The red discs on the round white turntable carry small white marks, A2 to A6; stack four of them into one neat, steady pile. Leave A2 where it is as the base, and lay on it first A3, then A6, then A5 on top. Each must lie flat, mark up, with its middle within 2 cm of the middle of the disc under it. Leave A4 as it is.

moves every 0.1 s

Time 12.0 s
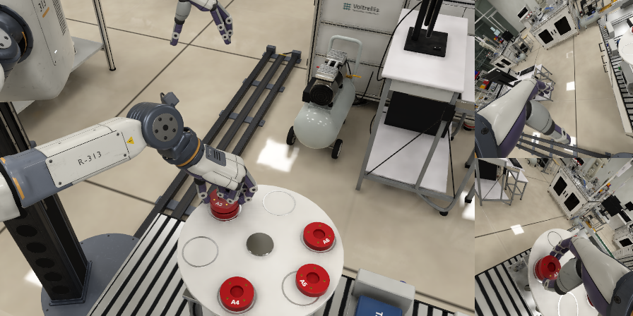C543 R493649385500600500600500509049t515513624i524578625m506577625r490542556l478542551e404593331 L479611467500600500400500491096t515512623i521394624m504394625r487393622l472396602e455560548

R500504501
hold
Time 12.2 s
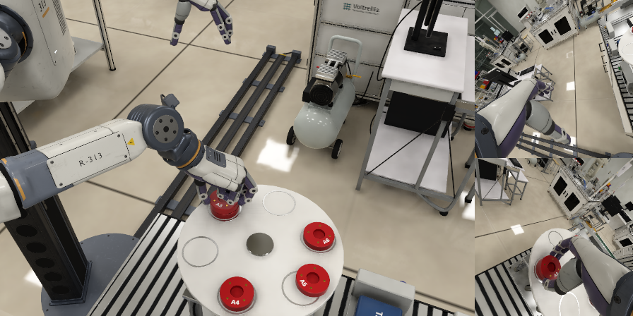C543 R493650385500600500600500509049t515513624i524578625m506577625r490542556l478542551e404594331 L479611467500600500400500491096t515512623i521394624m504394625r487393622l472396602e455560548

R499501500
R499501500
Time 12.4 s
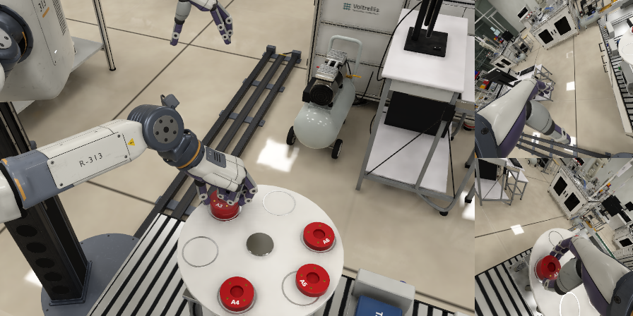C543 R493650385500600500600500509049t515513624i524578625m506577625r490542556l478542551e404593331 L479611467500600500400500491096t515512623i521394624m504394625r487393622l472396602e455560548

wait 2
Rt500508500i500496500m500496500
Rt501500500i500499500m500499500
Rt500498500i500502500m500502500
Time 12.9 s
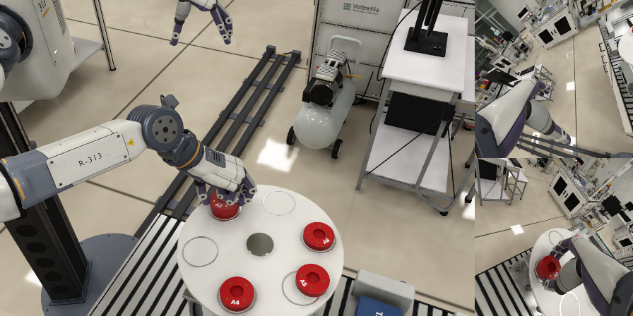C543 R493650385500600500600500509050t515513624i524578625m506578625r490542556l478542551e404593331 L479611467500600500400500491096t515512623i521394624m504394625r487393622l472396602e455560548

Rt500496500i500504500m500504500
Rt500490500i500512500m500512500r500499502l500499501
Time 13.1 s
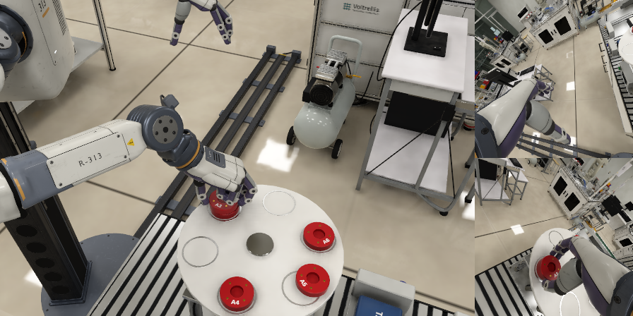C543 R493650385500600500600500509054t515511624i524580625m506580625r490542556l478542551e404593331 L479611467500600500400500491096t515512623i521394624m504394625r487393622l472396602e455560548

Rt500489500i500513500m500513500r500497503l501498505
Rt500493500i500509500r500498506l500499503
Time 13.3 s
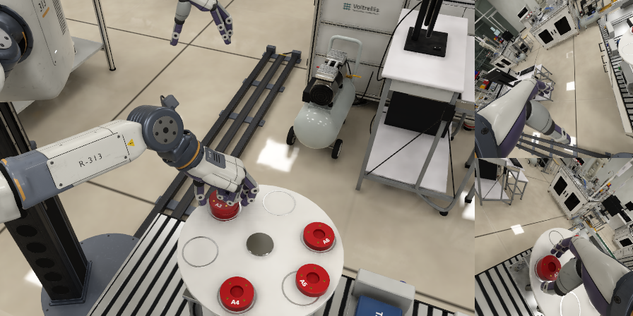C543 R493650385500600500600500509069t515504624i524589626m506588625r490541557l478541552e404593331 L479611467500600500400500491096t515512623i521394624m504394625r487393622l472396602e455560548

Rm500504500r500499504l501498505
Rr500500503l501499504
